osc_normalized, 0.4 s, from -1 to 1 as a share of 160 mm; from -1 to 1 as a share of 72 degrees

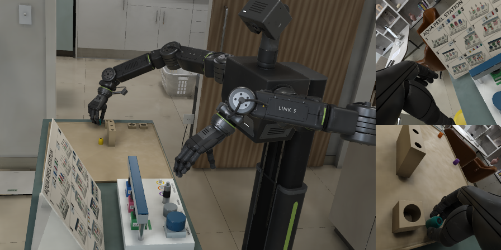R 459 -565 25, 0 0 -100, 78 62 0, 12, tips 12 25 104, 20 50 105, 5 49 104, -8 34 53, -18 33 48. L 453 342 290, 0 0 -100, -100 0 0, 81, tips 13 10 103, 18 -89 104, 3 -90 105, -11 -90 102, -24 -88 86. Base. Camera 941 1240 836, -42 -82 -39, -91 41 11

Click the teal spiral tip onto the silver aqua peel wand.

[-0.004, -0.001, 0.091, 0.000, 0.000, 0.000, 1.00, 0.005, 0.006, -0.001, 0.000, 0.000, 0.000, 0.000, 0.000, 0.000, 0.000, 0.000, -0.010, -0.002, 0.000, -0.014, 0.000, 0.000, 0.000, 0.000, 0.000, 0.000, -1.00, 0.000, 0.000, 0.000, 0.000, 0.000, 0.000, 0.000, 0.000, 0.000, 0.000, 0.000, 0.000, 0.000, 0.000, 0.000, 0.000, 0.000, 0.000]
